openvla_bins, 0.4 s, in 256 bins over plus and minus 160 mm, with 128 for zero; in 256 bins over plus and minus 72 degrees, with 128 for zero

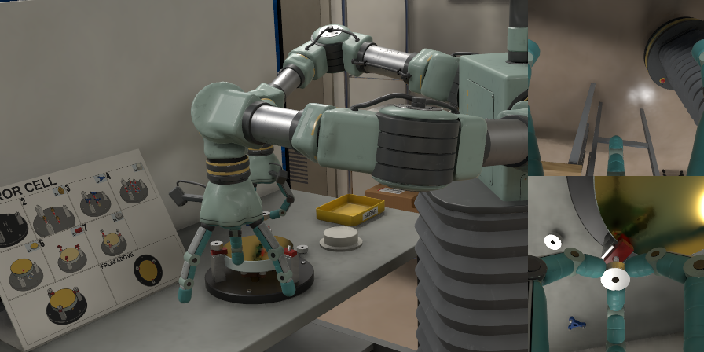R 1 94 1657, 6 96 27, -100 5 4, 21, tips 0 -19 132, 16 8 132, -16 9 132. L -39 146 1090, 6 96 27, -2 -27 96, 142, tips 0 82 147, 71 -41 147, -71 -41 147. Base. Camera 647, -6 -96 -27

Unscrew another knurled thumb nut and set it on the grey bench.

135 116 156 133 205 150 9 128 128 128 127 127 127 129 127 127 128 128 128 128 128 128 255 128 128 128 128 128 128 128 128 128 128 128 128
